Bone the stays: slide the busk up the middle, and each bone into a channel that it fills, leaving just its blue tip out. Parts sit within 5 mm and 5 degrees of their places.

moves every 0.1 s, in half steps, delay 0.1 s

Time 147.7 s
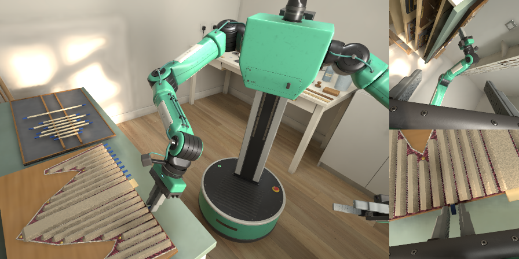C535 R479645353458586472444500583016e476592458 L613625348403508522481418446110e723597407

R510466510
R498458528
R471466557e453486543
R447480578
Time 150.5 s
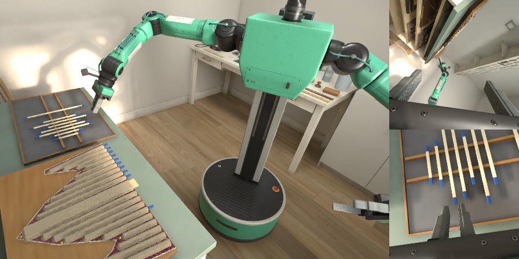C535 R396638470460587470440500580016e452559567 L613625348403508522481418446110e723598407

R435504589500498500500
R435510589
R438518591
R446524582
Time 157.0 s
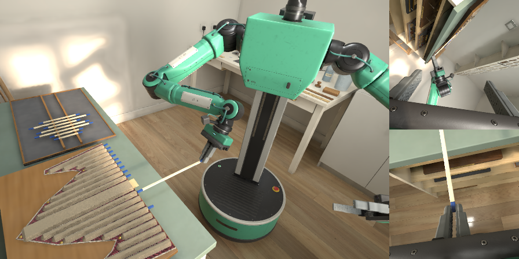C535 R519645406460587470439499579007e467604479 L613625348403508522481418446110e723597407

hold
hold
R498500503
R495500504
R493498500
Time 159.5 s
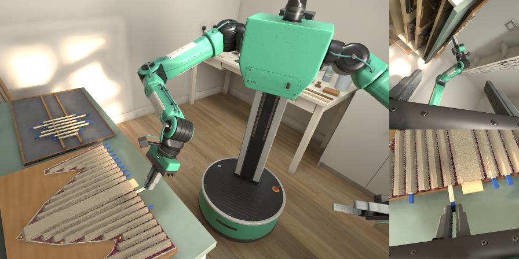C535 R474646372460587471439499579007e464593475 L613625348403508522481418446110e723597407

R487498494
hold
hold
hold
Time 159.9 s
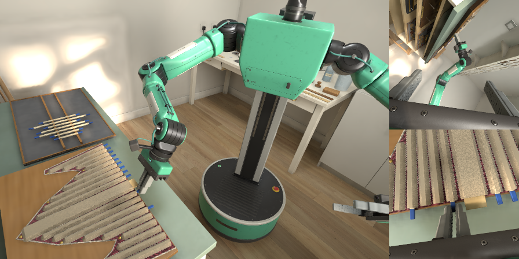C535 R468646368460587470439499579007e464593474 L613625348403508522481418446110e723597407

R501500503499500502514
R501500503499500502509
hold
hold
R504486505
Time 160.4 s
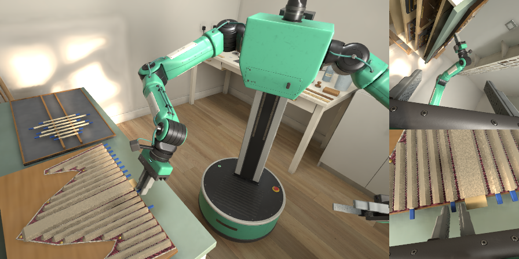C535 R468646368460587470439499579016e464593474 L613625348403508522481418446110e723597407

R512464511
R501456530
R473466554
R448484573e458486568
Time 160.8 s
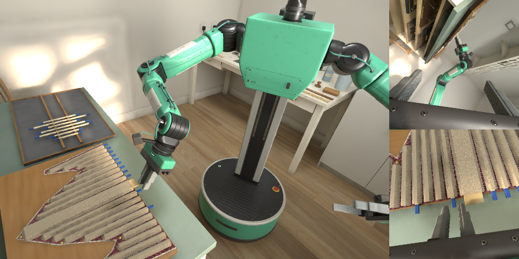C535 R470640370460586470439499579016e462591476 L613625347403508522481418446110e723597407

R440496585e458488580
R436498587e460488587
R433498585e465486587
R432498582
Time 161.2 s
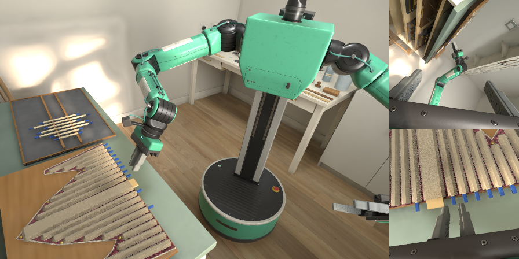C535 R457638387460586470439499579016e453588493 L613625348403508522481418446110e723597407

R435500584
R438498584
R440496585
R440496585
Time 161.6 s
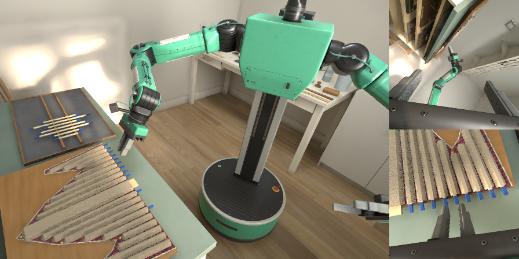C535 R443638405460586470439499579016e447585513 L613625348403508522481418446110e723597407

R437496585e491468584
R436500587e495464581
R436500587
R439500586
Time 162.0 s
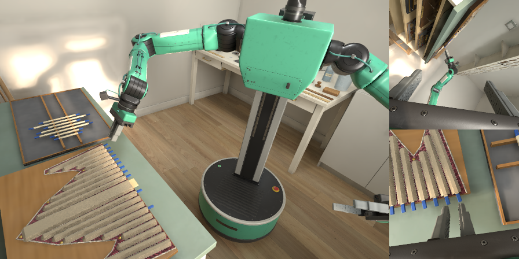C535 R429638423460586470439499579016e445578532 L613625348403508522481418446110e723597407

R440498585
R435498584
R434502586
R436502583
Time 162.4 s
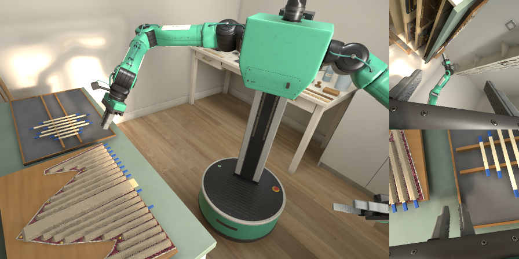C535 R416638442460586470439499579016e447571549 L613625348403508522481418446110e723597407

R436498583
R436498583
R437502585
R438510584
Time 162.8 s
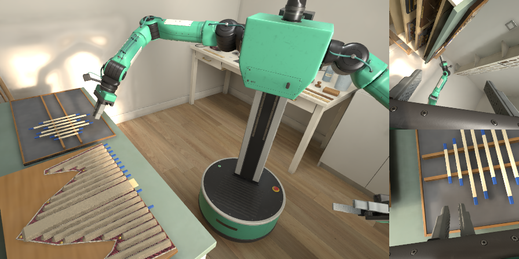C535 R401639460460586470439499579016e450563561 L613625348403508522481418446110e723597407

R440518585500502500500
R448522573
R458520558500500500500
R472514537
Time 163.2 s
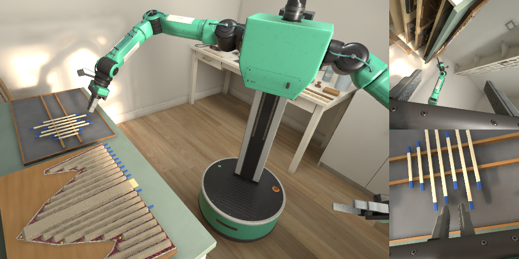C535 R388642477460587470439500580016e453558568 L613625348403508522481418446110e723598407

R489506517
hold
hold
hold
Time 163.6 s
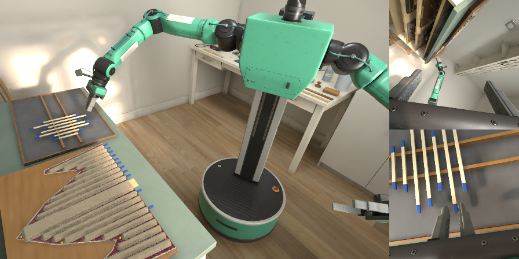C535 R384645482460587470439500579016e453558569 L613625348403508522481418446110e723598407

hold
R503496499
R504496498
hold
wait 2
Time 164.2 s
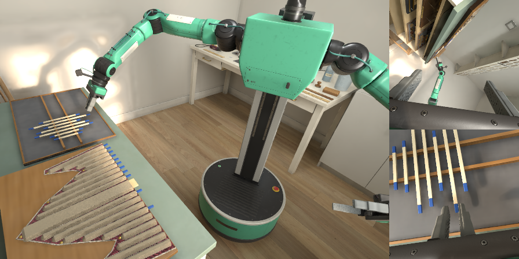C535 R385644481460587470439500579016e453558569 L613625348403508522481418446110e723598407

R501514506
R502528508
R502534508
R501530506
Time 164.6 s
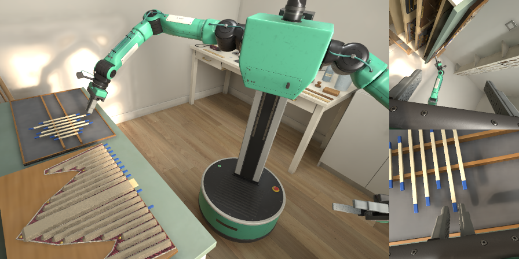C535 R385648482460587470439500579016e453559568 L613625348403508522481418446110e723598407

R502520501
R502506501
R502500501
hold
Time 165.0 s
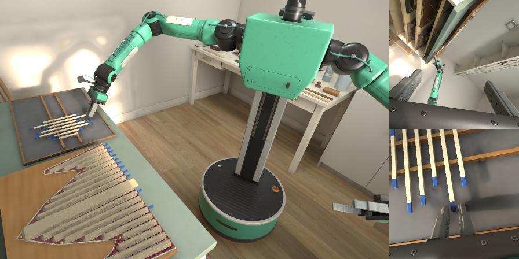C535 R385652482460587470439500579016e452560567 L613625348403508522481418446110e723598407

R502498501500500500484
hold
hold
hold
R502494501
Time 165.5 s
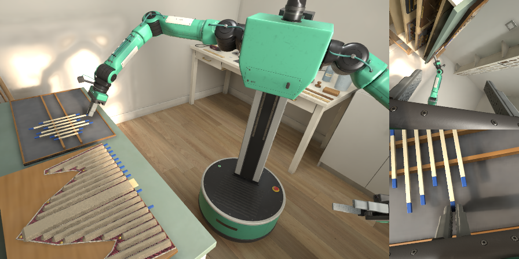C535 R385653483460587470439500579007e452560567 L613625348403508522481418446110e723598407

R502480501
R504462501
R520442489
R540430477
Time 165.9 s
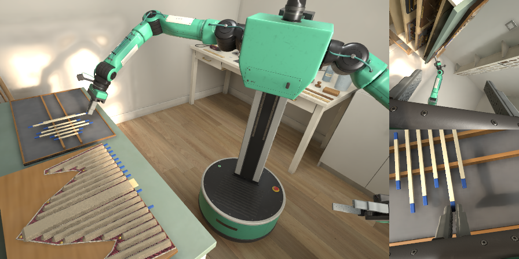C535 R385649483460587470439500579007e453559568 L613625348403508522481418446110e723598407

R568448461
R585474449
R594492443
R594500443
